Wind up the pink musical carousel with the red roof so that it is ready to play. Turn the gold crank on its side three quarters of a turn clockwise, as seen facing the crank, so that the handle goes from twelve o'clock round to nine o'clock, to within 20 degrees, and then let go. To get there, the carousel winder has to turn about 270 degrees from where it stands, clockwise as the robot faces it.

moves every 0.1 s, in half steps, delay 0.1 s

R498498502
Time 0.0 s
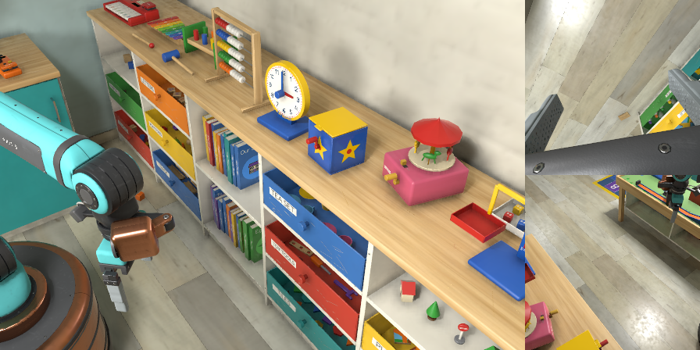C537 R439683413500600500517500598110

R509498510498498496500
R525498521493496488494
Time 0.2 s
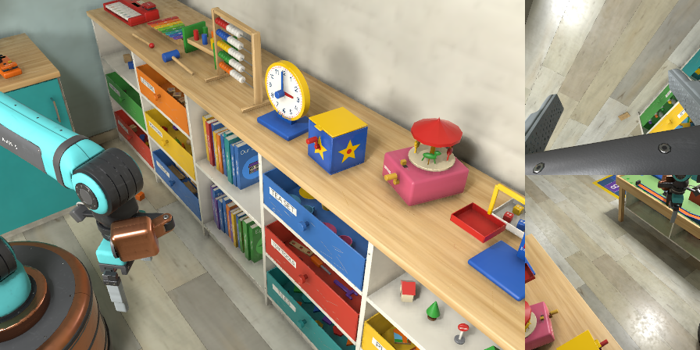C537 R439683413501600500517500599110

R546498539487494479500
R563500552484492471495
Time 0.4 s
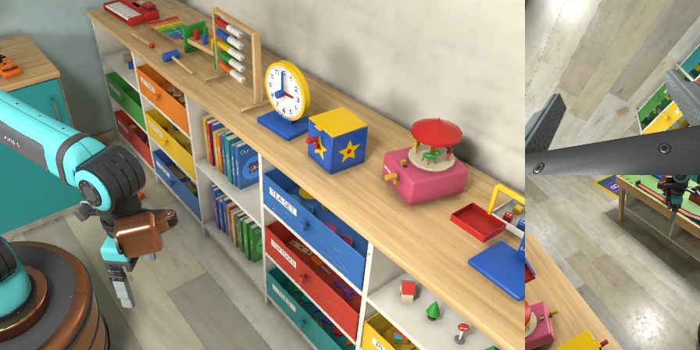C537 R444683416507600496515503599104

R576500562484490465500
R584500565484488463495
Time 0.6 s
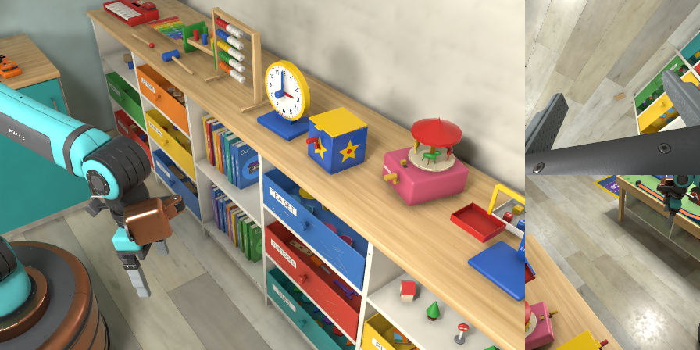C537 R451684422517598491513507599099

R588498573486486463500
R593496579488486463495
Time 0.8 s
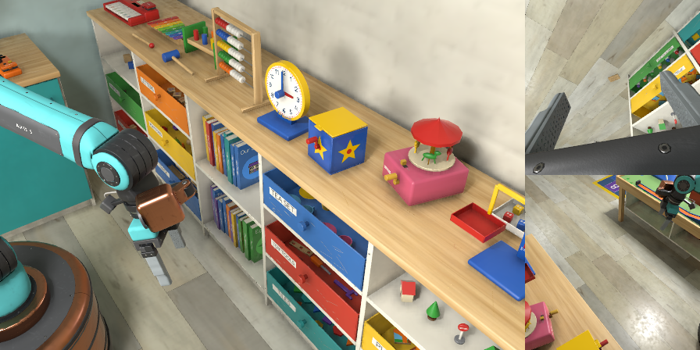C537 R459684428529595487509511599094

R597498580492486464500
R597498582496486466495
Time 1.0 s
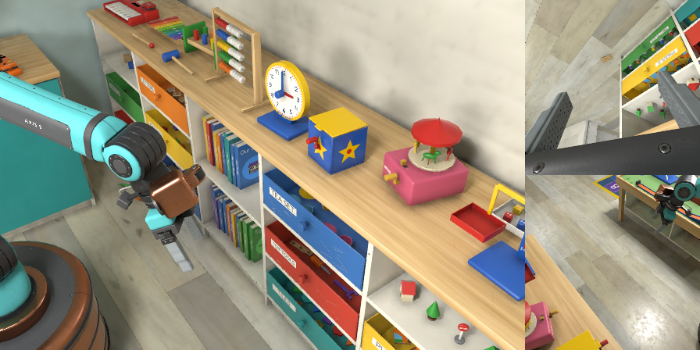C537 R468684436540590486506513599089

R595500585500486474500
R593498585503484480495
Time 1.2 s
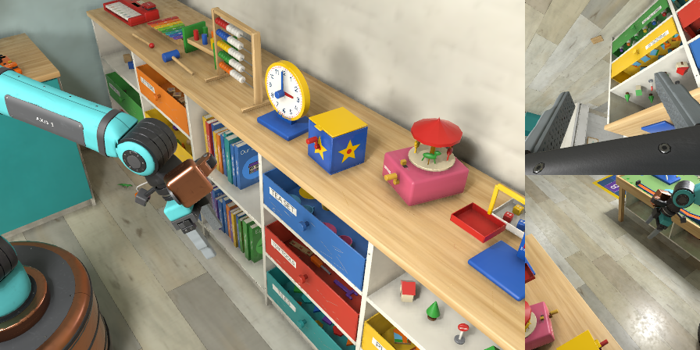C537 R478684444549586487503513599084

R595498585503484486500
R593500585504486492494
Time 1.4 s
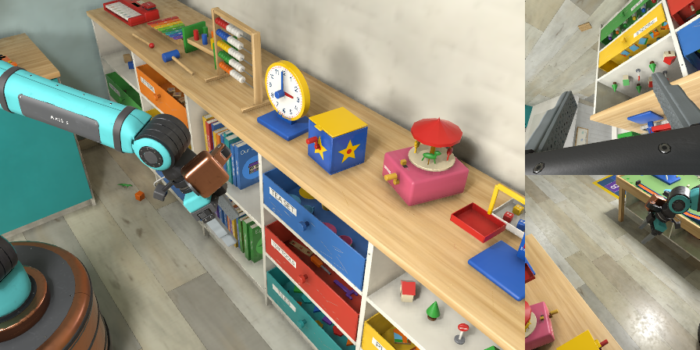C537 R487684452553584491498512599079

R591500587506486496500
R591500587506486498495
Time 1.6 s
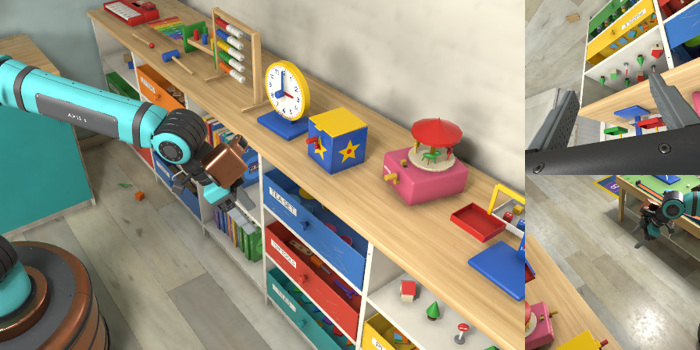C537 R496684460554584494494511599073

R591500585506486498500
R591502585506486500495
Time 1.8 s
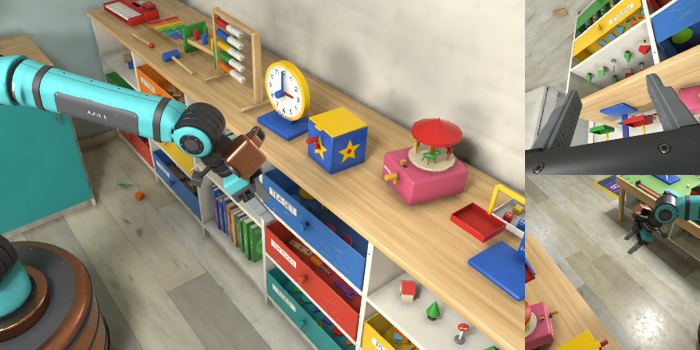C537 R505684468555584498490509599068

R591502583506486500500
R591502583506488500495
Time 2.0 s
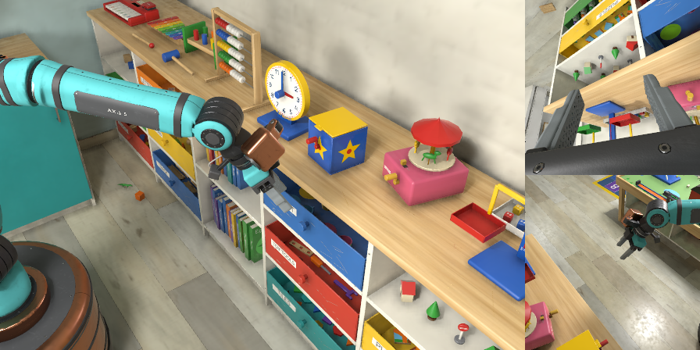C537 R514685476555584502485508599063

R589502583506488498500
R589504583504488498495
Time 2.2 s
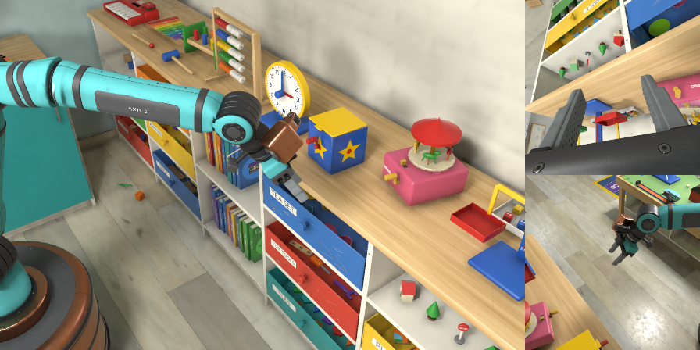C537 R522685484554584505482506598058

R591506581504488500500
R591508579504490500497
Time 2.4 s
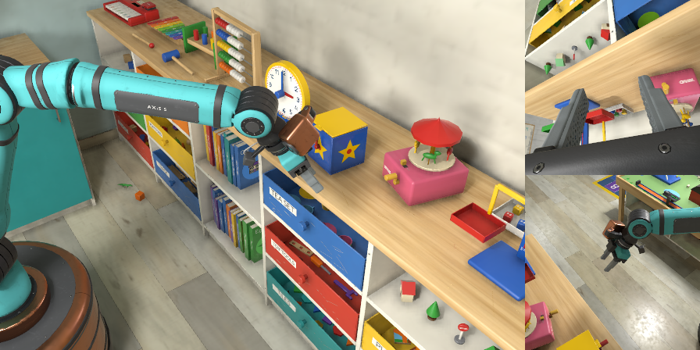C537 R531686492554584508478505597053

R591510579504490500500
R589512579504490500500
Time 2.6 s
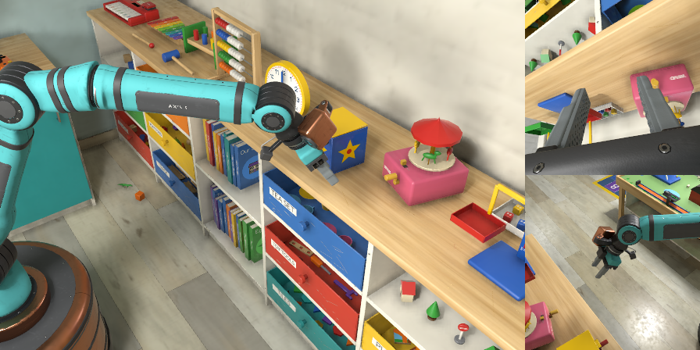C537 R540687499553584511475504597050

R591518577504492500500
R592524573504492498500
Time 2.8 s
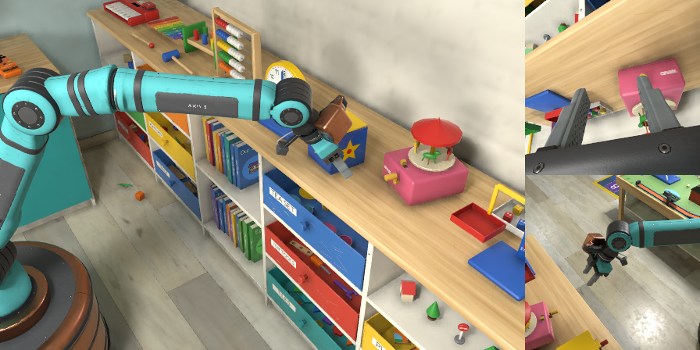C537 R549689507553584513472503596050

R586528567504492498500
R577532558504494498500
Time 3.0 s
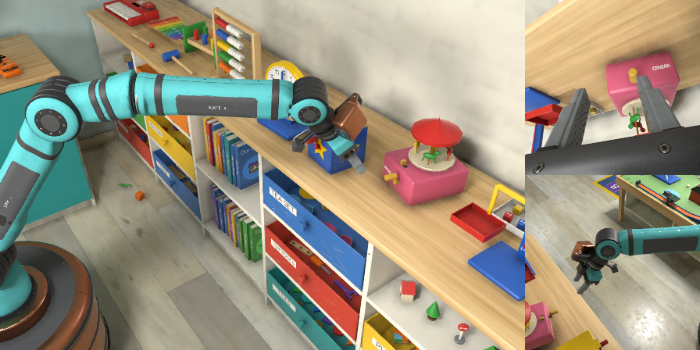C537 R558692514552584515469502595050

R565534546504496500500
R552534533
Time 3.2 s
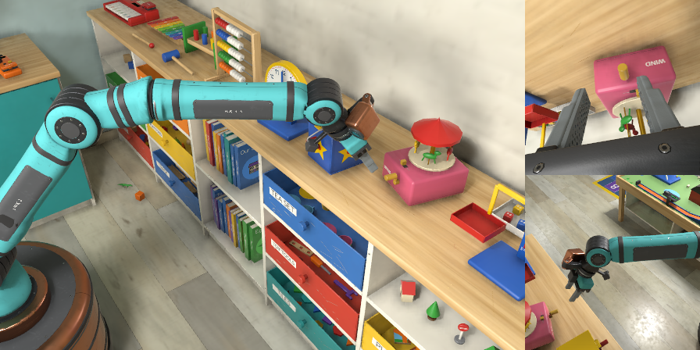C537 R565696519552584517468501595050

R535530520
R521522513
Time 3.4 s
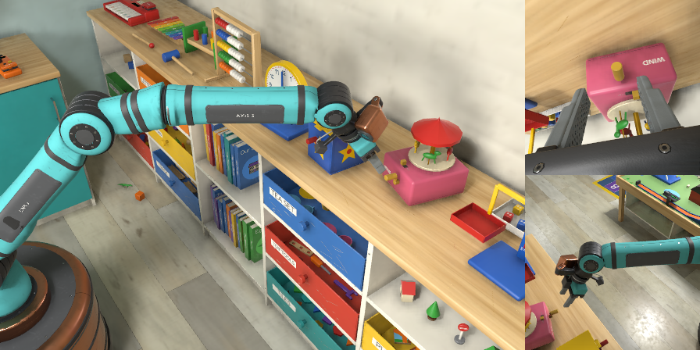C537 R569699521552584517468500595050

R510512505
hold
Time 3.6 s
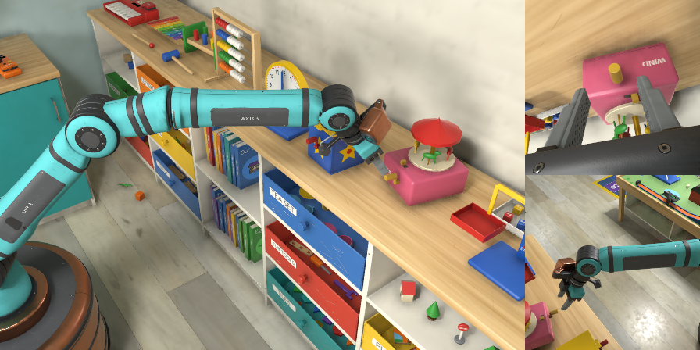C537 R571701522552584517468500595050

hold
hold
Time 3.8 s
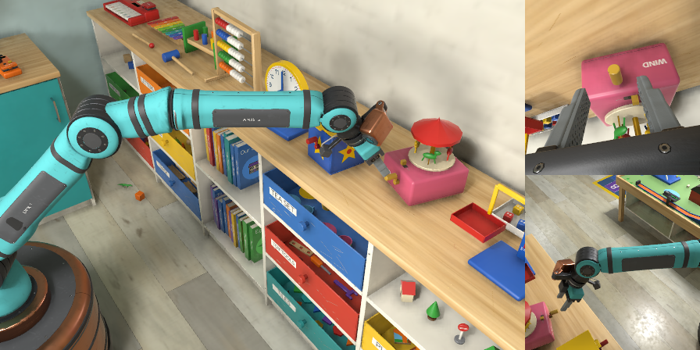C537 R571701522552584518468500595050

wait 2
R496494498
R496494496
hold
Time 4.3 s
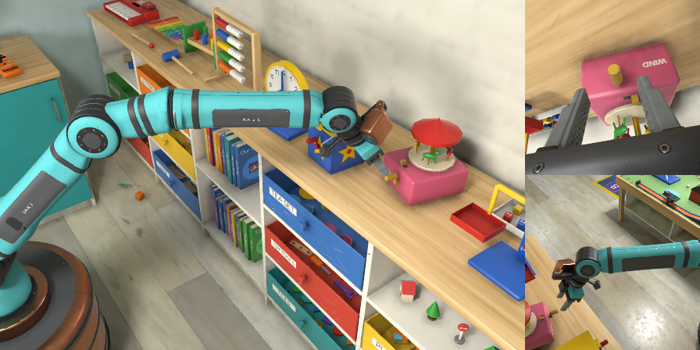C537 R571701522552583518468500595050

hold
R498496498
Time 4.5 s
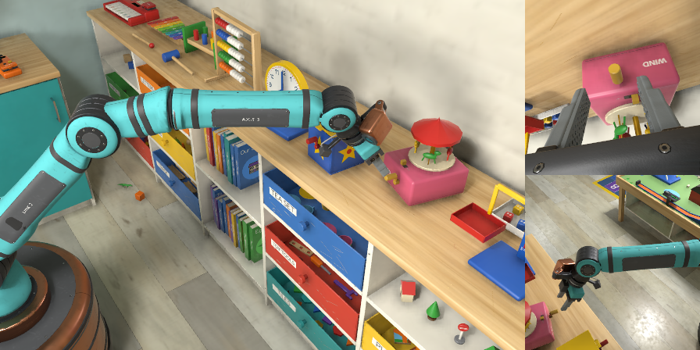C537 R571701522552583518468500595050

hold
R498498500500500500493
R508512506
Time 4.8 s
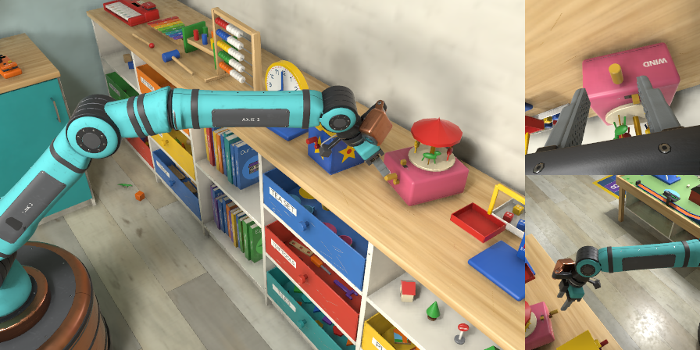C537 R571701521552583518468500595050

R519530511500500500488
R529546514500502500500
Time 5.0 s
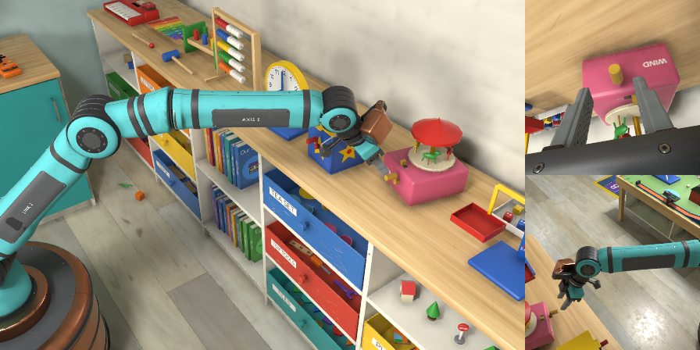C537 R572703522552584518468500595035

R533552514502502498493
R529544510
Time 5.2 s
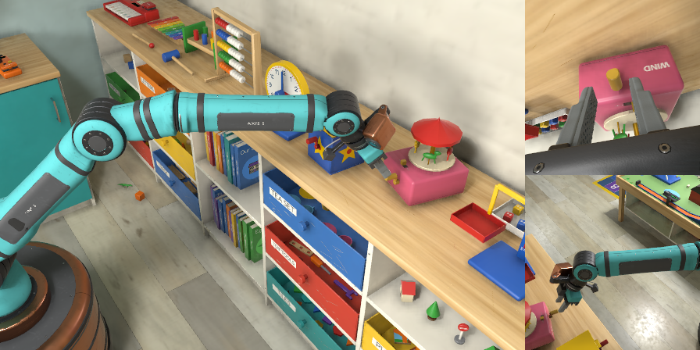C537 R575708524552584517468500595028

R522532507
R510516503500500500500
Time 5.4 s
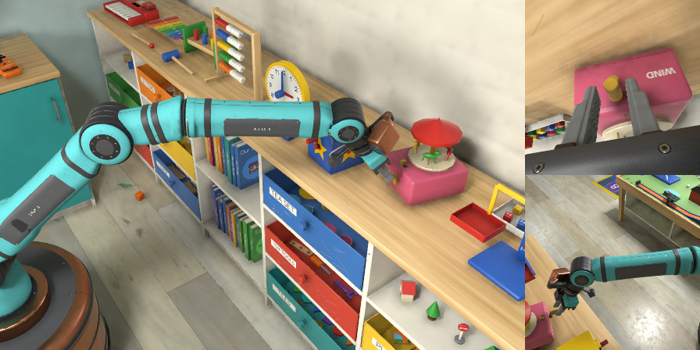C537 R578712525553583518469500595028

R502504500
R498498498
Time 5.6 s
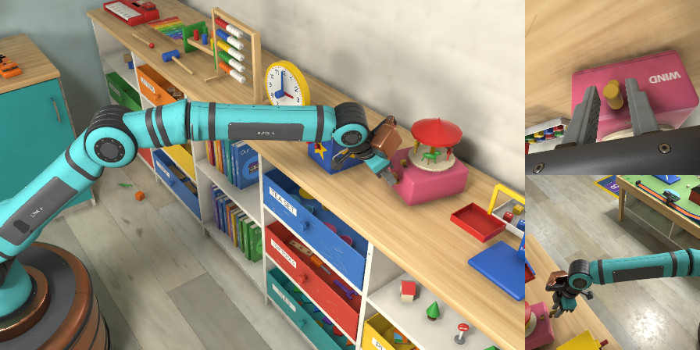C537 R579714525553583518469500595028

R498496498500500500491
hold
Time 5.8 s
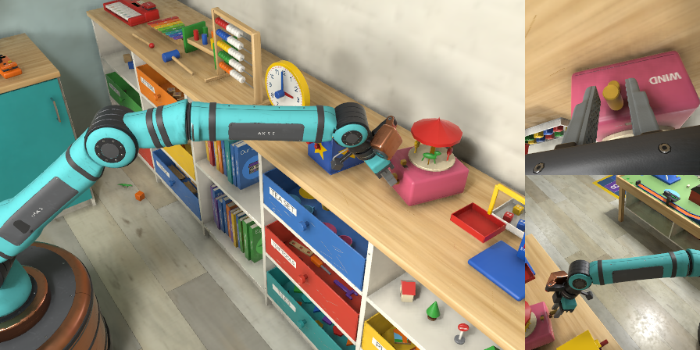C537 R579714525553583517469500595028

hold
hold
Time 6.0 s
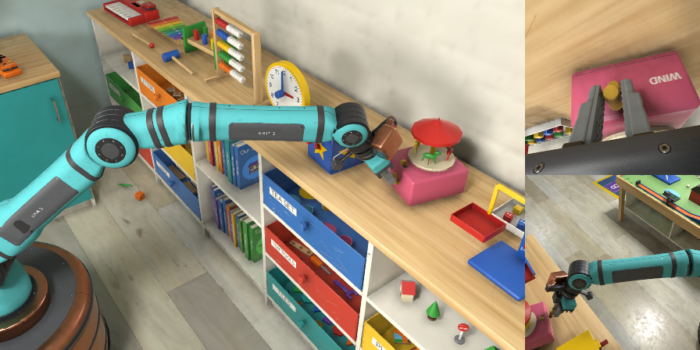C537 R579714525552583517469500595019

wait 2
R500498492
R503498484
R505498480
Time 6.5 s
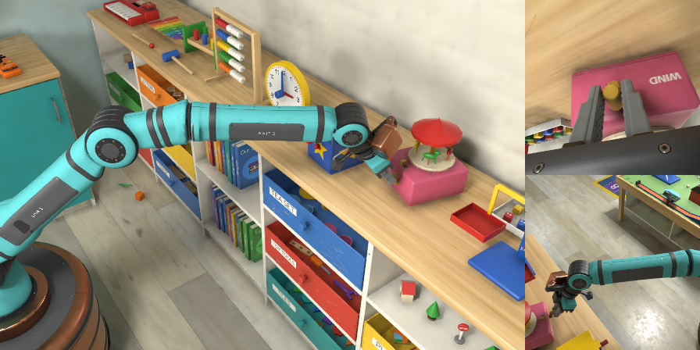C537 R579714525552583517469500595019

R505498478
R505500480
